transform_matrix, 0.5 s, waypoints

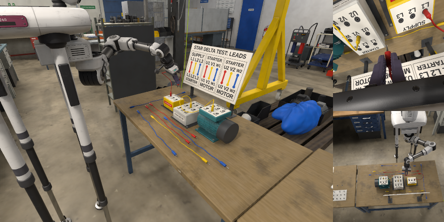R 730 -79 233, 45 -6 -89, 14 99 0, 11. Base. Camera 57 -961 610, 49 73 -47, 83 -56 -1
matrix: -0.879 0.144 0.454 0.730 0.130 0.990 -0.062 -0.079 -0.458 0.005 -0.889 0.233; gripper: 0.011
base: 0.000 0.000 0.000

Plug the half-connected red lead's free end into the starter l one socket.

matrix: -0.736 0.144 0.661 0.795 0.108 0.990 -0.095 -0.144 -0.668 0.002 -0.744 0.184; gripper: 0.000
